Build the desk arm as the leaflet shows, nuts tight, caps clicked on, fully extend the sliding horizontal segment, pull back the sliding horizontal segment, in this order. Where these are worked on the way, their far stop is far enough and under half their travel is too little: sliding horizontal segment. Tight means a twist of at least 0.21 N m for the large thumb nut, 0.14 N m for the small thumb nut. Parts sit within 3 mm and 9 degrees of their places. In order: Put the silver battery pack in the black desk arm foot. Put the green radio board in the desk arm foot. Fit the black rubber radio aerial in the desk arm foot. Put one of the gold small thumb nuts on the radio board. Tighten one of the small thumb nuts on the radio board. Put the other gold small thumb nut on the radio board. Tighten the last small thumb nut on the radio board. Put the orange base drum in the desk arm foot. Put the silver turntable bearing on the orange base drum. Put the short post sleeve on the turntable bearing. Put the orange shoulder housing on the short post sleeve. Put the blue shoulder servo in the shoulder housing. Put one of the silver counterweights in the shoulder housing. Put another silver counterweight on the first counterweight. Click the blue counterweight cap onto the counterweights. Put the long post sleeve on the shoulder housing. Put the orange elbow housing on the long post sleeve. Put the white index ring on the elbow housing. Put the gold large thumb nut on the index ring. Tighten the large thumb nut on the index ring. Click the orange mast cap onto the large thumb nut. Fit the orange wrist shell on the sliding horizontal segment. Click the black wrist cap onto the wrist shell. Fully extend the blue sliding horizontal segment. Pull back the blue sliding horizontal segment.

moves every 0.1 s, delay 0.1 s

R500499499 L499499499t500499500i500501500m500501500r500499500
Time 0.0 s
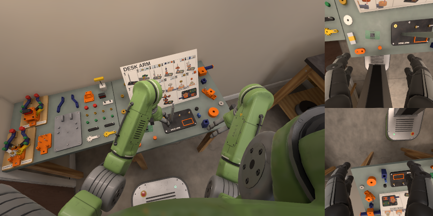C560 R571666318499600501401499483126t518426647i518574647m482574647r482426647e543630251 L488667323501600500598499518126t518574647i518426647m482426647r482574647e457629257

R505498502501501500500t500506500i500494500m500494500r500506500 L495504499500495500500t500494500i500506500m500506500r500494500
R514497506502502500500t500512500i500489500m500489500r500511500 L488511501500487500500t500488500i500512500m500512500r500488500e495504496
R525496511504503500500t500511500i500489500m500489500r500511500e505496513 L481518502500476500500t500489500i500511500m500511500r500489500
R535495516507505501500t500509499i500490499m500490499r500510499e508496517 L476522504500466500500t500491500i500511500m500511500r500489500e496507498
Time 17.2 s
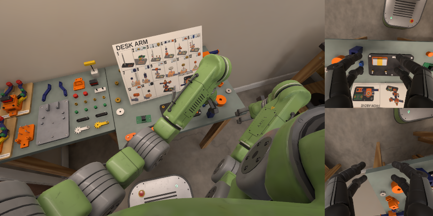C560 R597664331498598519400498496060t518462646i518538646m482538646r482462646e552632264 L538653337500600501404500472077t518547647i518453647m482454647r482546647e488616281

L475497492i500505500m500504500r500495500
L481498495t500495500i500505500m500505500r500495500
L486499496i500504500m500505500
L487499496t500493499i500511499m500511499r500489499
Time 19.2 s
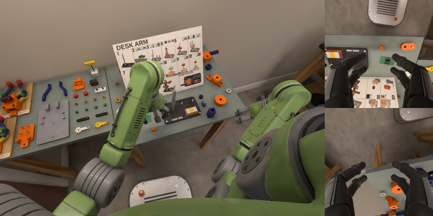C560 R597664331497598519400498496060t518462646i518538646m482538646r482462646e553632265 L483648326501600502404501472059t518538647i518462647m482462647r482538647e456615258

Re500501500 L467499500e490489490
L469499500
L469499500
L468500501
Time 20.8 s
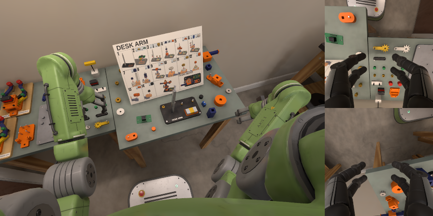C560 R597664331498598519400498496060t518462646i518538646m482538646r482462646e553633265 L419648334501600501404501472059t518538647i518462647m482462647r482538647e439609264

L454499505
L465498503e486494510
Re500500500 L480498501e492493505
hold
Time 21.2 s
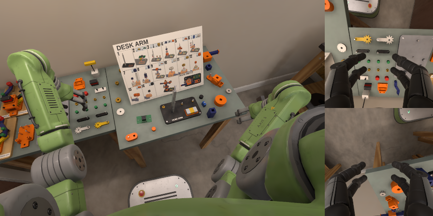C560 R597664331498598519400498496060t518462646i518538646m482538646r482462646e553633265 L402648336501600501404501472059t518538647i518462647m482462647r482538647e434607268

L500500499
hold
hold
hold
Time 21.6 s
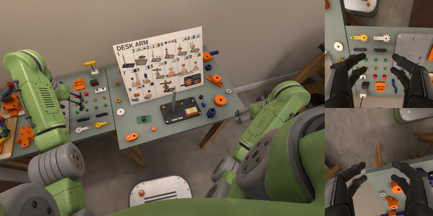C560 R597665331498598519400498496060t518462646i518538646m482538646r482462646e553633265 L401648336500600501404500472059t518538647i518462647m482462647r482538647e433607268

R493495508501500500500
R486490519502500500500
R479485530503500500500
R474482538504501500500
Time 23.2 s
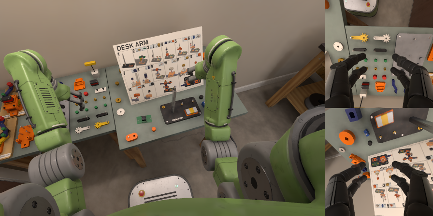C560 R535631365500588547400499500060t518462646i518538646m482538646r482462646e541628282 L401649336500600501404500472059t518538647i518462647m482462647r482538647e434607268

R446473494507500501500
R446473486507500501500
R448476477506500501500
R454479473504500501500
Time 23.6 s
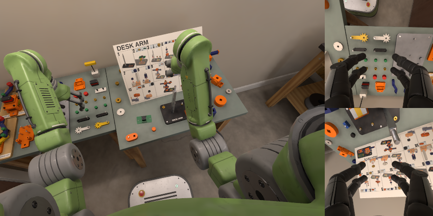C560 R513620362500583555400499501060t518462646i518538646m482538646r482462646e533625282 L401649336500600501404500472059t518538647i518462647m482462647r482538647e434607268

R463484475503500501500
R473489481
R485494490501500500500
hold
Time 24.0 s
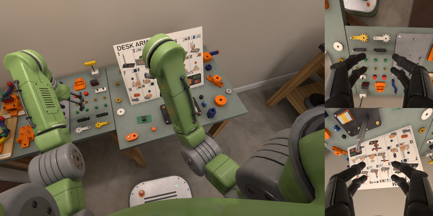C560 R499614354500581559400498502060t518462646i518538646m482538646r482462646e528622279 L401649336500600501404500472059t518538647i518462647m482462647r482538647e434607268

hold
R502500499
B499499500
B495493500
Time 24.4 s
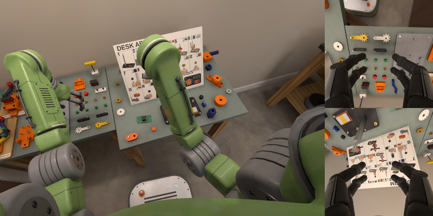C560 R498614353500581559400498502060t518462646i518538646m482538646r482462646e528622278 L401649336500600501404500472059t518538647i518462647m482462647r482538647e434607268

B488481500
B480467500
B473457500
B469452500
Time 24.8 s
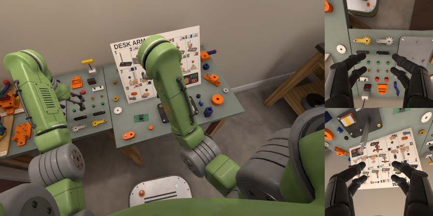C560 R500614353500581559400499502060t518462646i518538646m482538646r482462646e534622276 L403649335501600501404501472059t518538647i518462647m482462647r482538647e440607265

B469452499
B474458499
B481470500
B490484501
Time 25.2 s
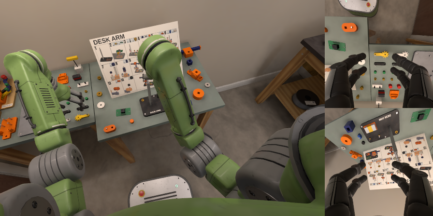C560 R497613354499581559400498502060t518462646i518538646m482538646r482462646e527622280 L400647337499600502404500472059t518538647i518462647m482462647r482538647e432608269

B497494501
B500496503
B500492506
B500486510
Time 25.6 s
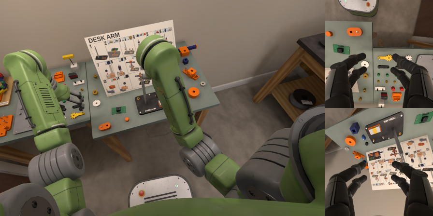C560 R498614353500581559400499502060t518462646i518538646m482538646r482462646e530622279 L401649336500600501404501472059t518538647i518462647m482462647r482538647e436607268

B500480514
B500475518
B500470521
B501467524
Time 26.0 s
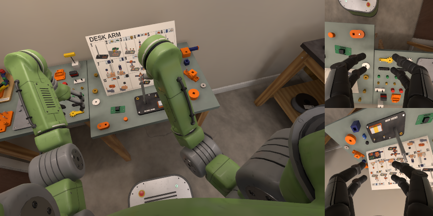C560 R498613353500581559400498502060t518462646i518538646m482538646r482462646e529622280 L401648336500600501404500472059t518538647i518462647m482462647r482538647e435607268

B501463527
B501459530
B501454533
B501450536
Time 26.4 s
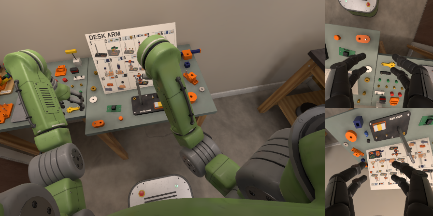C560 R498614353500581559400499502060t518462646i518538646m482538646r482462646e531622279 L401649336500600501404501472059t518538647i518462647m482462647r482538647e437607267

B502447538
B502443541
B502440543
B502437546
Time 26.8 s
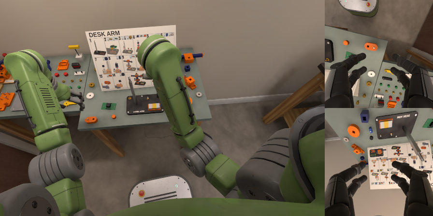C560 R498614354500581559400498502060t518462646i518538646m482538646r482462646e531622280 L401649336500600501404500472059t518538647i518462647m482462647r482538647e437607268

B503435547
B503432549
B503430551
B503428553
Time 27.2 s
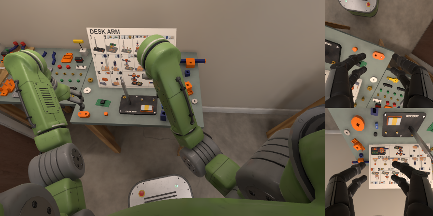C560 R498614353500581559400498502060t518462646i518538646m482538646r482462646e531622280 L401649336500600501404500472059t518538647i518462647m482462647r482538647e437607268

B503427553
B503426554
B503425555
B503424555
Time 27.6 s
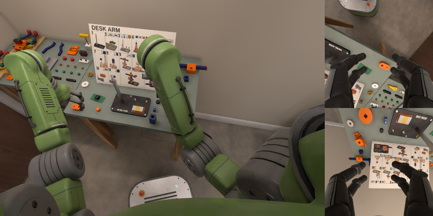C560 R498614354500581559400498502060t518462646i518538646m482538646r482462646e531622280 L401649336500600501404500472059t518538647i518462647m482462647r482538647e437607268

B503423555
B504423555
B504423556
B503424555
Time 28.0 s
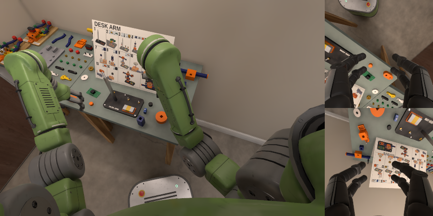C560 R498614354500581559400498502060t518462646i518538646m482538646r482462646e531622281 L401648336500600501404500472059t518538647i518462647m482462647r482538647e437607268

B503426554
B503427553
B503429552
B503430550
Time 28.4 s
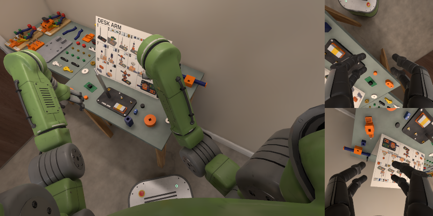C560 R498614354500581559400498502060t518462646i518538646m482538646r482462646e530622280 L401648336500600501404500472059t518538647i518462647m482462647r482538647e436607268

B503432549
B502435547
B502438545
B502441543
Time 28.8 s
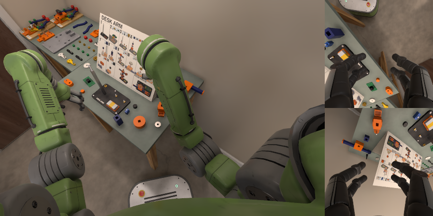C560 R498614353500581559400498502060t518462646i518538646m482538646r482462646e530622280 L401648336500600501404500472059t518538647i518462647m482462647r482538647e436607267

B502444541
B501447539
B501451535
B501455532
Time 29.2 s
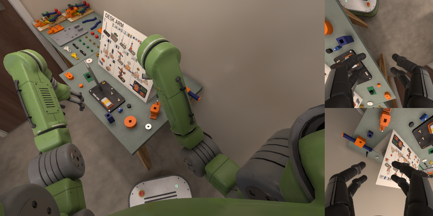C560 R498614353500581559400498502060t518462646i518538646m482538646r482462646e529622279 L401649336500600501404500472059t518538647i518462647m482462647r482538647e435607268

B501459529
B501463527
B501467524
B501472520
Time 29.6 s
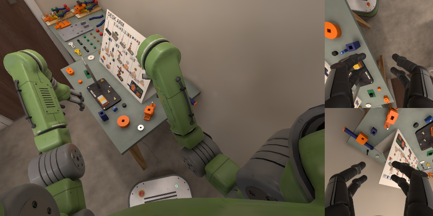C560 R498614353500581559400498502060t518462646i518538646m482538646r482462646e529622279 L401648336500600501404500472059t518538647i518462647m482462647r482538647e435607268

B500477517
B500482514
B500487510
B500491506
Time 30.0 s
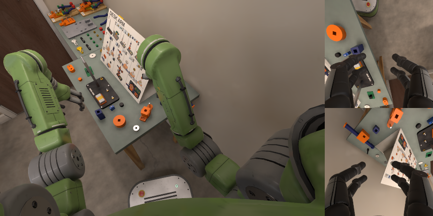C560 R498614353499581559400498502060t518462646i518538646m482538646r482462646e528622279 L401648336500600501404500472059t518538647i518462647m482462647r482538647e434607268

hold
B504492501
B512482500
B521468501
